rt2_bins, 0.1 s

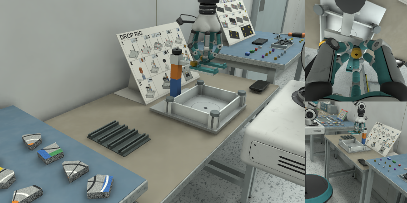R 489 -242 205, 0 0 -100, -61 -79 0, 35, tips 0 -26 146, 25 -8 147, 15 21 147, -15 20 147, -24 -7 147. Base. Camera 36 642 471, 56 -71 -42, -79 -62 0

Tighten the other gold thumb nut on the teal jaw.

0 128 128 128 128 128 168 198 128 128 128 128 128 128 128 128 128 128 128 128 128 128 128 128 128 128
